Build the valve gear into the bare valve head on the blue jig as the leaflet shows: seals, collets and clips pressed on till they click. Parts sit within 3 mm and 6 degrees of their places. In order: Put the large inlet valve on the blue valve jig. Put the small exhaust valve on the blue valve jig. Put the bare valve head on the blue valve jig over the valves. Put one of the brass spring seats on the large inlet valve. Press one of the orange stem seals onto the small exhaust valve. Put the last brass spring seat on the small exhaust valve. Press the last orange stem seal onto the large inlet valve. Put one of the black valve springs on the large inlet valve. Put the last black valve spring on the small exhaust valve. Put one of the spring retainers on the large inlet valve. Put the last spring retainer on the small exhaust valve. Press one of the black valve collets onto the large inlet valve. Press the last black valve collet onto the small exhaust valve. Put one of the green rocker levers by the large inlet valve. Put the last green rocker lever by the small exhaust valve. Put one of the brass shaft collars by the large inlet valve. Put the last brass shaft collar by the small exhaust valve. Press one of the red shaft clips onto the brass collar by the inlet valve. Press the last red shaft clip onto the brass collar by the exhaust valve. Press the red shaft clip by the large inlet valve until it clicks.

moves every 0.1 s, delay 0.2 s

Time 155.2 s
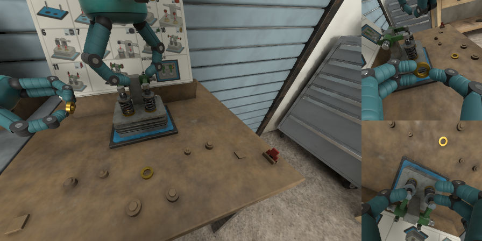C540 R479528304504600498422502438039t500469631i512526630m488525630e552468305 L445536303594525522518518403017t500519630i512485631m488485630e390513219 E483540

R503520476502537501500t500504499i500499500m500499500 L515496526494498485500
R504525473502533501500t500506498i500497499m500497499 L511499513497499492500
R504533469501523501500t500501500i500499500m500499500 L506500504e510505505
R504540467500514501500t500502499i500498499m500498499 L502500501e505503501
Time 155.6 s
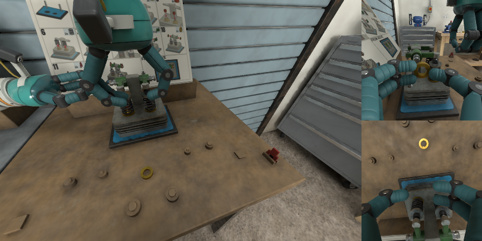C540 R480536294502600500401501489033t500474629i512523631m488523630e553474305 L450533317597499524524501403017t500519630i512485631m488485630e402517231 E483540

R504542471t500500501i500501501m500501501 Le501501500
R503540479500502500500
R501529488
R501518495i500501500
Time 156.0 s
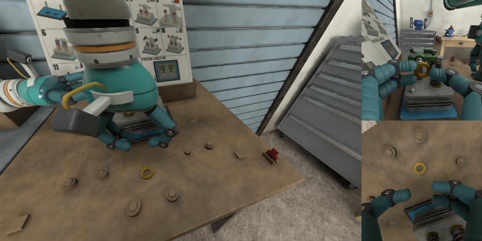C540 R482553281500600500400500507030t500476629i512522630m488522630e552485303 L451534318597498524524501403017t500519630i512485631m488485630e403518231 E483540

R500508498 L500500500
R500503499
hold
hold
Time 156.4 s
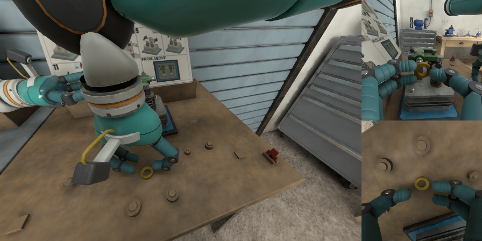C540 R482560279500600500400500507031t500475630i512523631m488523631e552488302 L451534318597498524524501403017t500519630i512485631m488485630e403518231 E483540

R501503501 L502500501499500500500
R501508501 L505500503499500501500
R501513500 L509500505499501502500
R500515500t500505500i500496500m500496500 L511499505499501502500
